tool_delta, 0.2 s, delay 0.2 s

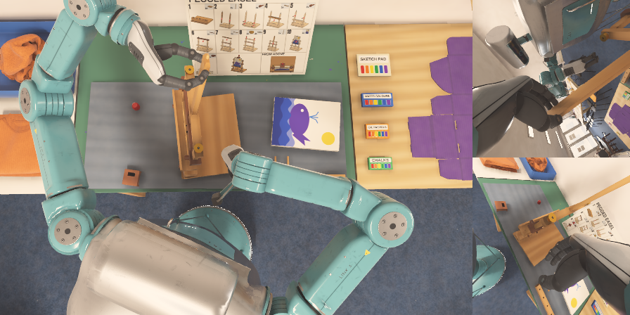R 8 829 104, 14 94 -32, -38 35 86, 32, tips 15 24 124, 24 71 125, 6 71 125. L -68 597 287, 94 33 9, -10 1 99, 19, tips 15 -29 124, 24 -63 125, 6 -63 125. Base. Camera 1154, 0 98 18, 100 0 0

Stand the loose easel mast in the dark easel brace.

R500500500500500500501t500500500i500501500m500500500 L569499508500501501485t501481494i499510497m499509496 B500500500
